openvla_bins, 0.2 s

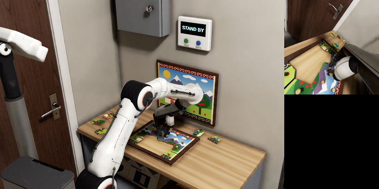R 111 204 1625, 0 89 46, -88 -22 42, 1, tips 22 51 177, 22 83 179, 9 64 92, -15 60 81, -31 59 74. Base. Camera 952, -5 -89 -45

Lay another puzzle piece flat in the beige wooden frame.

128 127 128 128 128 128 13 128 124 128 127 131 127 128 127 130 128 127 129 128 127 130 128 128 128
